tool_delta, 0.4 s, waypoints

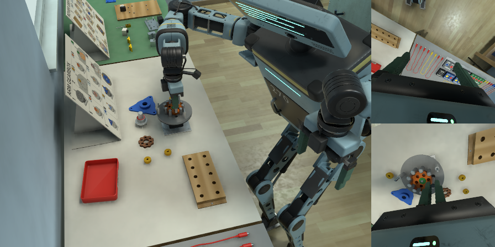R -72 934 1094, 0 100 0, 23 0 -97, 10. L 280 673 560, 0 100 0, 49 0 -87, 110. Base. Camera 1894, -2 69 73, 100 4 0

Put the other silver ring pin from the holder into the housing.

R498499528500500500490 L499500501500500500500 B500500500
